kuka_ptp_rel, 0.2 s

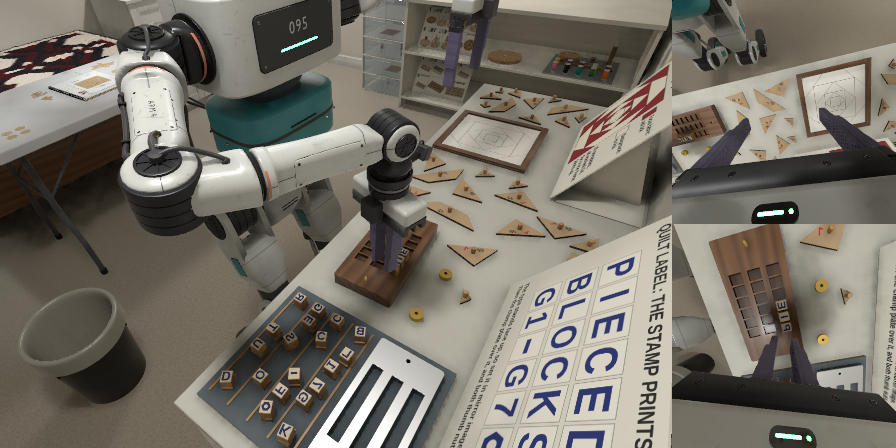R joints 80 34 -89 103 -99 88 -6, 441 -126 858, 0 1 -100, 97 -26 0, 24. L joints 107 77 -83 122 -74 107 -132, 339 340 1037, 0 0 -100, 0 100 0, 128. Torso joints 351. Base. Camera 691 -540 1387, -49 56 -67, 77 63 -4

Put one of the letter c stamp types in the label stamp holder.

R: PTP_REL {A1 -0.42, A2 6.54, A3 0.69, A4 2.85, A5 -0.01, A6 -0.16, A7 4.39}
L: PTP_REL {A1 0.03, A2 -0.03, A3 0.02, A4 0.05, A5 0.04, A6 0.03, A7 0.09}
